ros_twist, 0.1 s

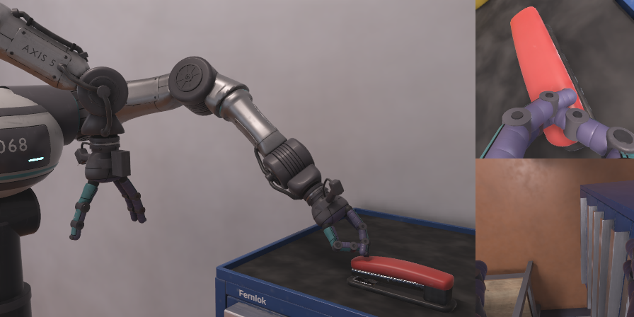R 325 9 112, 0 0 -100, 0 100 0, 83, tips 0 -50 96, 8 49 97, -8 49 97. L 558 276 56, 77 0 -64, -38 -81 -45, 0, tips 0 1 89, 8 7 95, -8 0 97. Camera 872 -382 307, -63 76 -17, 77 64 0

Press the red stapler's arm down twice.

right_twist: {linear: {x: 0.000, y: 0.000, z: 0.000}, angular: {x: 0.00, y: 0.00, z: 0.00}}
right_gripper: {position: 0.083}
right_thumb: {thumb_x: 0.000, thumb_y: 0.000, thumb_z: 0.000}
right_index: {index_x: 0.000, index_y: 0.000, index_z: 0.000}
right_middle: {middle_x: 0.000, middle_y: 0.000, middle_z: 0.000}
left_twist: {linear: {x: 0.009, y: 0.003, z: 0.032}, angular: {x: 0.00, y: 0.00, z: 0.00}}
left_gripper: {position: 0.000}
left_thumb: {thumb_x: 0.000, thumb_y: 0.000, thumb_z: 0.000}
left_index: {index_x: 0.000, index_y: 0.000, index_z: 0.000}
left_middle: {middle_x: 0.000, middle_y: 0.000, middle_z: 0.000}
